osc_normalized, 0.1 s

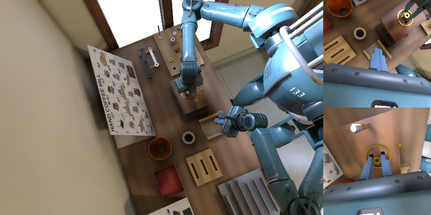R 395 -182 122, 1 0 -100, -100 0 -1, 21. L 350 9 186, 36 -41 -84, -74 -67 1, 0. Base. Camera 576 214 1241, -3 -31 -95, -93 37 -9

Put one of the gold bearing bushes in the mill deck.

[-0.009, 0.002, 0.000, 0.000, 0.000, 0.000, 0.82, 0.000, 0.000, 0.000, 0.000, 0.000, 0.000, 0.98, 0.000, 0.000, 0.000]
